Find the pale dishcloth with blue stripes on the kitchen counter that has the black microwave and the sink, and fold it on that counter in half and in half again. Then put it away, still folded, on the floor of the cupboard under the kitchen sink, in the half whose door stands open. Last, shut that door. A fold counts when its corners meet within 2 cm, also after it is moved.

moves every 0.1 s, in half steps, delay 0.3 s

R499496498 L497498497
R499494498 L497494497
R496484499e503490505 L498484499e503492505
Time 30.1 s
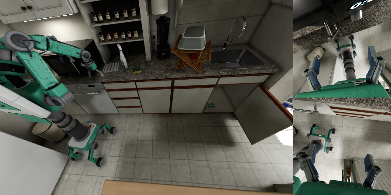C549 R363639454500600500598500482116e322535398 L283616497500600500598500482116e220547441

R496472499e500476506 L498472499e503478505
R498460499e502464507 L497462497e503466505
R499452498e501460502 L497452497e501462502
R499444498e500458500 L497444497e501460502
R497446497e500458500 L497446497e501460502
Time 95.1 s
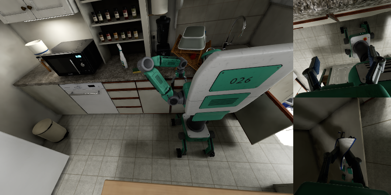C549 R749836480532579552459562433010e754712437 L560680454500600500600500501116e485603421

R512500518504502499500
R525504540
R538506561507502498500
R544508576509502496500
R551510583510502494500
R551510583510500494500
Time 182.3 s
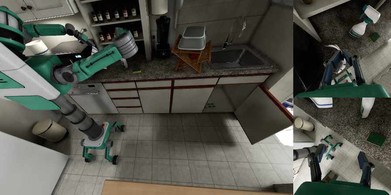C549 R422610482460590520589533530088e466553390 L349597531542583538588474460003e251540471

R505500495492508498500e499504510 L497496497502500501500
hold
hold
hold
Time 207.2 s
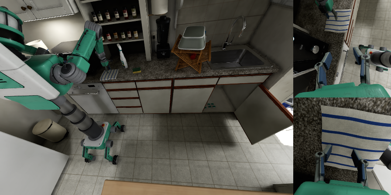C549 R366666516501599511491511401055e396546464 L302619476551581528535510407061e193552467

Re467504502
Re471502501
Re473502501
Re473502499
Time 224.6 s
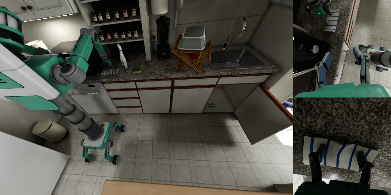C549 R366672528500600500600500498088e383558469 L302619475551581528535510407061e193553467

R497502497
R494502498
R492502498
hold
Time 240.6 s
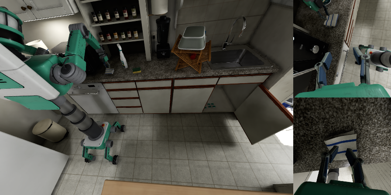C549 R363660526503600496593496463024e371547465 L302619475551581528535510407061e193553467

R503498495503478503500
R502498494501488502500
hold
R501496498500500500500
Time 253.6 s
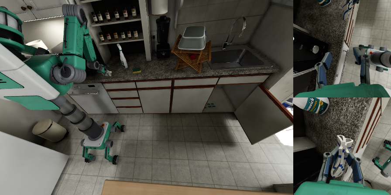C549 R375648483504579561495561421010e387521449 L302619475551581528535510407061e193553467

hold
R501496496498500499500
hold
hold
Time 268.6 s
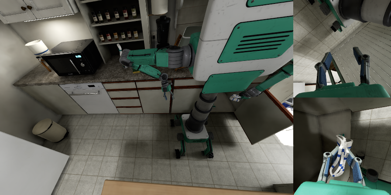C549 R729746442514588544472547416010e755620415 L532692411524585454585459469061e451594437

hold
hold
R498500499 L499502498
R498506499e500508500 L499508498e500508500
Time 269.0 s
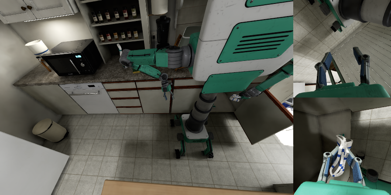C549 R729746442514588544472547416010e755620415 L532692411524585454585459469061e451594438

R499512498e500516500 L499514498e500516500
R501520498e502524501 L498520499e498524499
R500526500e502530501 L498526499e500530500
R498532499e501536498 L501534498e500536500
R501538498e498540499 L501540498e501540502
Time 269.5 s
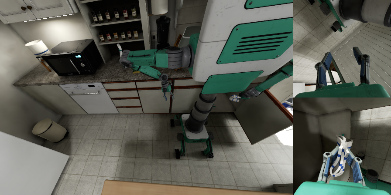C549 R729748442514589544472547416010e755622415 L532694411524585454585459469061e451596438

R501546498e495546503 L499546498e503544505
R498548499e495550503 L499550498e503546505
R498544499e498546501 L501546498e503546503
R501538498e500542500 L500540500e499542502
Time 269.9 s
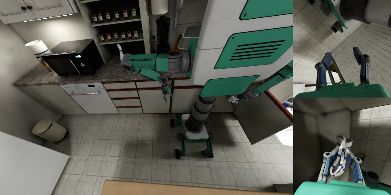C549 R729755442514588544472547416010e755630415 L532701411524585454585459469061e452604438

R501538498e500542500 L498540499e500542500
R500536500e502540499 L499538498e498540499
R498540499e500544500 L499540498e500542500
R499542498e500544500 L499542498e500544500
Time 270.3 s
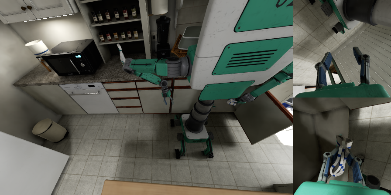C549 R729765442514589544472547416010e754640416 L532712411524585454585459469061e452613439

R500542500e500546500 L501544498e502544501
R500538500e500542500 L500540500e500542500
R500536500e500540500 L498536499e500540500
R499538498e500542500 L499540498e500540500
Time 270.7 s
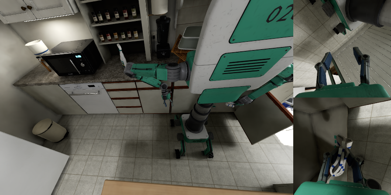C549 R729775442514588544472547416010e754649416 L532721411524585454585459469061e452622439

R499540498e500542500 L499542498e500542500
R500538500e500542500 L500538500e500542500
R500540500e500542500 L500540500e499542502
R500540500e500542500 L501542498e499542502
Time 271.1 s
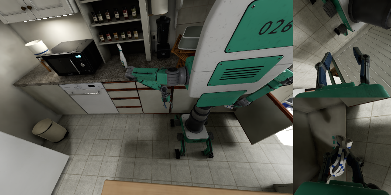C549 R729784442514588544472547416010e754658416 L532730411524585454585459469061e452631439

R499538498e500542500 L499540498e500542500
R499536498e502540501 L499538498e498540499
R500540500e500544500 L499542498e500544500
R500540500e501544498 L500542500e500544500
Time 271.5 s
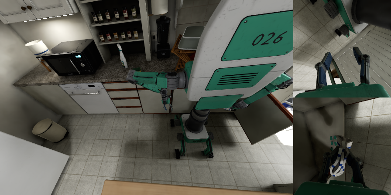C549 R729793442514589544472547416010e754667416 L532739411524585454585459469061e452641439

R500540500e500544500 L500542500e500544500
R501542498e500544500 L500542500e500544500
R500540500e500544500 L499540498e500542500
R498540499e500544500 L499540498e500542500
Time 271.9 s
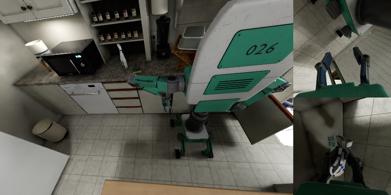C549 R729802442514588544472547416010e755676416 L532748411524585454585459469061e452650439

R500540500e500544500 L501542498e500544500
R501540498e500544500 L500542500e500544500
R501542498e500544500 L500544500e501544502
R498540499e500544500 L499542498e500542500
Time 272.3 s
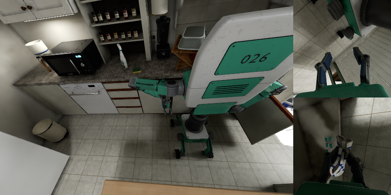C549 R729811442514588544472547416010e755685416 L532757411524585454585459469061e452659439

R498540499e500544500 L499542498e500544500
R500538500e500542500 L500540500e500542500
R500538500e500542500 L500540500e500542500
R500538500e500542500 L501540498e500542500
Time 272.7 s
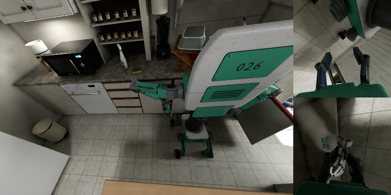C549 R729819442514588544472547416010e754695416 L532766411524585454585459469061e452668439

R500540500e500544500 L499540498e500542500
R500540500e501544498 L498540499e500542500
R500536500e502542499 L500538500e499542498
R501530498e505536497 L500532500e495540495
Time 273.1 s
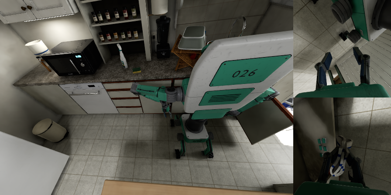C549 R729829442514588544472547416010e755704416 L532776411524585454585459469061e452678439

R500524500e505530497 L501524498e497530495
R498518499e501522498 L501518498e499522498
R500510500e500512500 L500512500e500512500
hold
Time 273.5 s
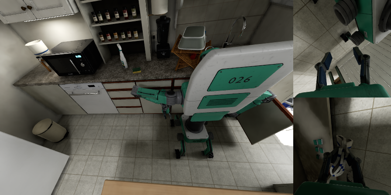C549 R729838442514588544472547416010e755712415 L532784411524585454585459469061e451686438

hold
hold
hold
hold
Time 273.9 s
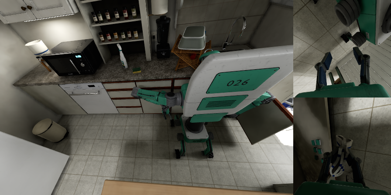C549 R729841442514589544472547416010e755715415 L532787411524585454585459469061e451689438

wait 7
R510496519503500497500
R522492541504500491500
R535488565508500486500
R542488577508498484500
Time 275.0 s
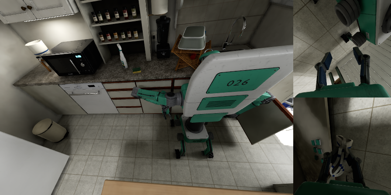C549 R729841442515588544472547416010e755715415 L532787411524585454585459469061e451689438

R546486586509498482500
R546486586511498480500
R546486584511498480500e488508522
R544488586509496480500e486510523
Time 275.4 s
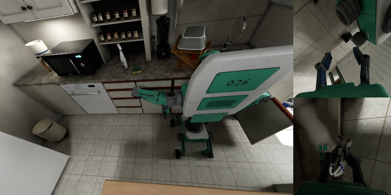C549 R737839457523585548478553418010e755715419 L532787411524585454585459469061e451689438

R537488588509496480500
R526492590507492479500
R516498591504488478500
R507504593502482476500
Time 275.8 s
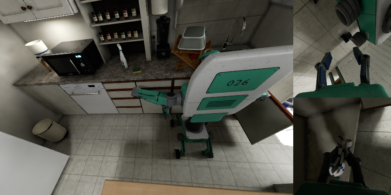C549 R746837475533577554488560421010e752716424 L532787411524585454585459469061e451689438

R500506595500480475500
R496508596500478475500
R495510592498480475500e441538543
R493514581498480477500
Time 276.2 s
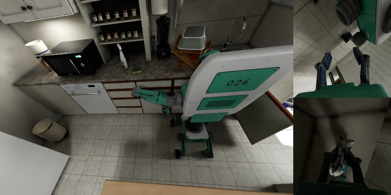C549 R749838495539570559505563422010e745720434 L532787411524585454585459469061e451689438

R498522547500488485500
R502530509
R507530479501498498500
R512524470501498498500
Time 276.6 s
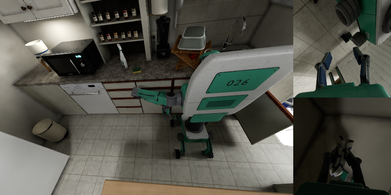C549 R749841513541565564526559424010e733728443 L532787411524585454585459469061e451690438

R513520464
R514518462502498499500
R516516461503498497500
R516514463
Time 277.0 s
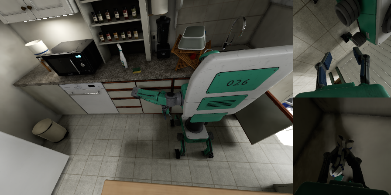C549 R750848510542564565527559424010e727734443 L532787411524585454585459469061e451690438

R516514463
R516514461503498497500
R514516462
R513518466503500497500
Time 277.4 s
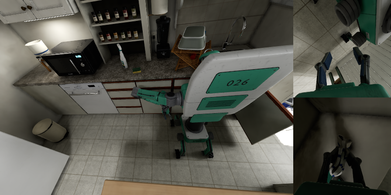C549 R753851503542563566528560425010e727737439 L532787411524585454585459469061e451690438

R510518471503500497500
R507520475503500497500
R507516479503500497500
R506512485503498497500
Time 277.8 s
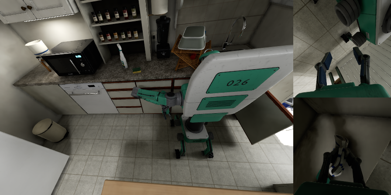C549 R757856494543561567529561426010e726741435 L532787411524585454585459469061e451690438

hold
hold
hold
hold
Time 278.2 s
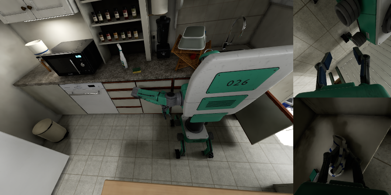C549 R758859491544558569530562428010e720747431 L532787411524585454585459469061e451690438

R501498498498500499510
R501498498500500500509
R500498500500500500500
hold
R500496500500500500511
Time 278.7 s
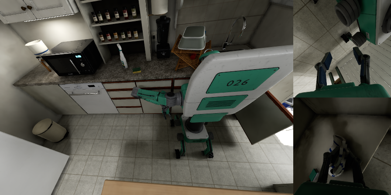C549 R758859491544559568530562428010e720747431 L532787411524585454585459469061e451690438

hold
hold
hold
hold
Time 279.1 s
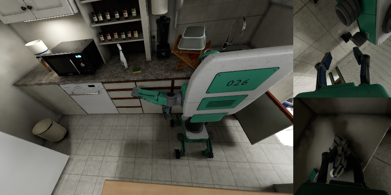C549 R758860490543559568530562428020e720748430 L532787411524585454585459469061e451690438

R501496496
R501496488
R504494476
R504492468498500499504
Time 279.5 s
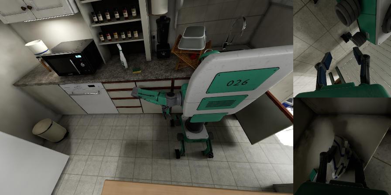C549 R758859490543559568530562428032e720747431 L532787411524585454585459469061e451690438

R505490466
R505488466500500500510
R501484465500504506500e538476487
R495476466500510515519e551462486
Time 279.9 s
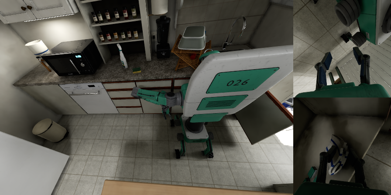C549 R759859485544559568530562427032e724745430 L532787411524585454585459469061e451690438

R491466464503516521500e559452488
R484460465503518528509
R482458466503520530500
R480458466503520530504
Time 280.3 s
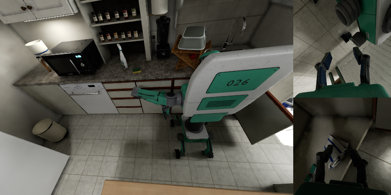C549 R758855478543562566522564426051e732739427 L532787411524585454585459469061e451689438

R479460468503522530500
R478464472505522528504
R477468476505522528500
R476468475503522528500
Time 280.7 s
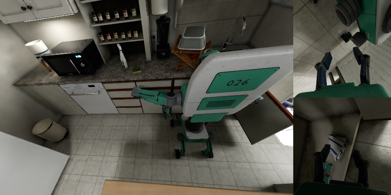C549 R754847470539569561497567426064e745728425 L532787411524585454585459469061e451689438

R479470478504522524500
R484478481503518519500
R491486487501510513500
hold
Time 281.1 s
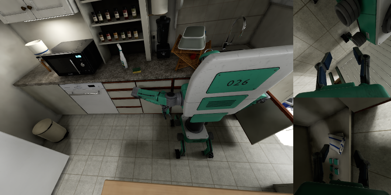C549 R750840465534575557471565430068e752719421 L532787411524585454585459469061e451689438

hold
R500498500
hold
B502497500
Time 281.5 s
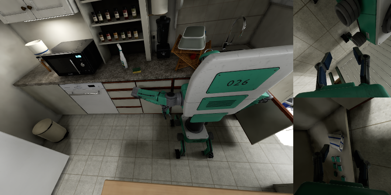C549 R748838463532577555461563433068e754716419 L532787411524585454585459469061e451689438

B505489500
B508482500
B507483500
hold
L499498498
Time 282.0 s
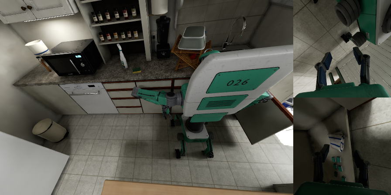C549 R749837464532577555462564433068e755716420 L533787412525585454585458469061e453689439

hold
hold
hold
hold
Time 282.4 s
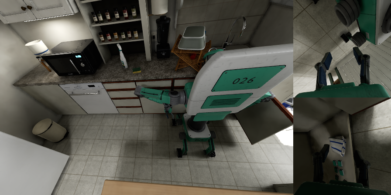C549 R754839465531577555461563433068e760716421 L539786414524585454586459468061e458689440

hold
hold
hold
hold
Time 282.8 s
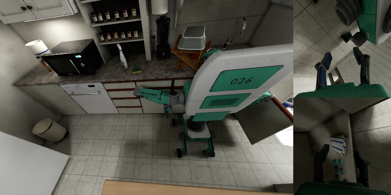C549 R753838465532577555462564433068e760716421 L537787414524585454585459469061e457689440

R501500504499494496504
R500502508496486491507
R501504513493478486500
R500506515492474483511
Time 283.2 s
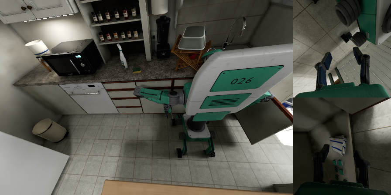C549 R754838465532577555462564433068e760716421 L538787414524585454585459469061e457689440

R502508517490472481500
R502508517490472481503
R502508517490472481500
R502508517490472481504
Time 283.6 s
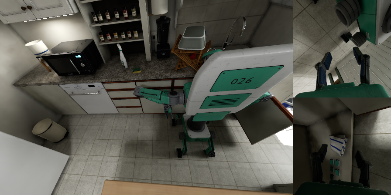C549 R754840468531577556478563426079e758717424 L538787414524585454585459469061e457689440

R502506517490472481500
R502508517490472481503
R502508517492472481500
R502508517492472483504
